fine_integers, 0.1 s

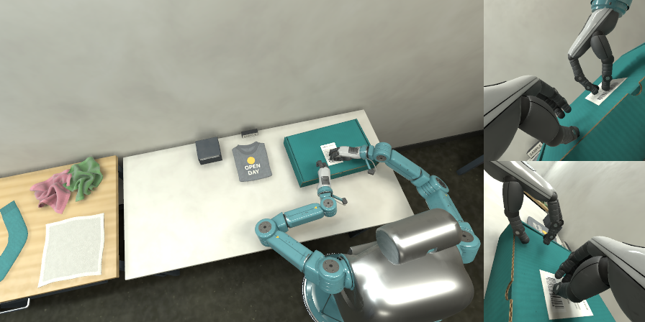R 611 6 93, 20 36 -91, 45 80 41, 6, tips 13 35 124, 21 57 125, 4 56 125. L 565 91 98, 64 -10 -77, -76 12 -64, 26, tips 15 -27 124, 21 -68 125, 4 -68 125. Base. Camera 110 503 1344, 43 -4 -90, -20 -98 -5
61090,624,9261,7521,28750,6136,593,1275,3548,12430,2088,5652,12507,388,5629,12510,56547,9078,9812,-16844,19731,-7159,2616,1468,-2691,12448,2065,-6800,12527,403,-6816,12517,0,0,0

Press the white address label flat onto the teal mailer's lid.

60859,1371,8657,7525,28817,6093,1122,1489,3016,12552,2086,5658,12506,387,5622,12512,56686,9125,9337,-16865,19746,-7107,3510,1491,-1821,12583,2062,-6807,12525,406,-6823,12513,-21,5,2
